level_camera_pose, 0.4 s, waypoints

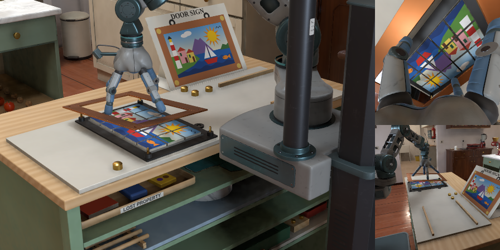R -156 592 1603, -1 100 0, 77 1 64, 136, tips 0 -85 161, 124 0 138, 0 70 164, -124 0 138. Base. Camera 1493, -1 38 92, 100 2 0
R461648651499600500577501564136t500500500i500500500m500500500r500500500 B500500500

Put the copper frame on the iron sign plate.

R467653654500600500577500564160t500461477m500564463
